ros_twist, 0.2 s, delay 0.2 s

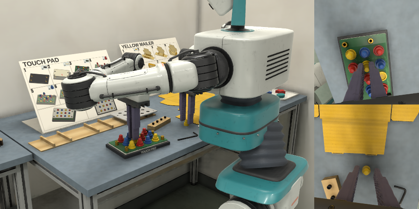R 335 -127 847, 0 0 -100, -97 23 0, 34. L 354 170 868, 0 0 -100, 97 -23 0, 12. Base. Camera -446 1027 1354, 60 -74 -30, -78 -63 0

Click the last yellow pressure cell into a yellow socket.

right_twist: {linear: {x: 0.000, y: 0.000, z: 0.000}, angular: {x: 0.00, y: 0.00, z: 0.00}}
right_gripper: {position: 0.035}
left_twist: {linear: {x: 0.002, y: 0.001, z: -0.014}, angular: {x: 0.00, y: 0.00, z: 0.00}}
left_gripper: {position: 0.000}
cmd_vel: {linear: {x: 0.000, y: 0.000}, angular: {z: 0.00}}
